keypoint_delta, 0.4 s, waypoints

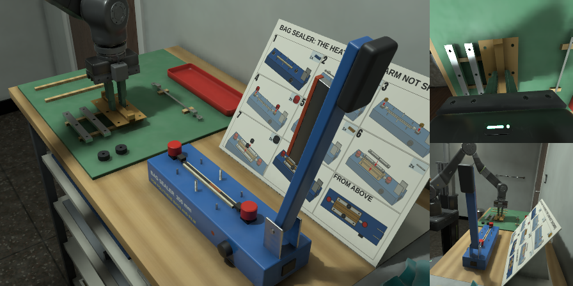R -227 524 955, -1 100 0, 81 0 59, 15. Base. Camera 571, 0 55 83, 100 -1 0

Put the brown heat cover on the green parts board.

R500510499513499510488499492
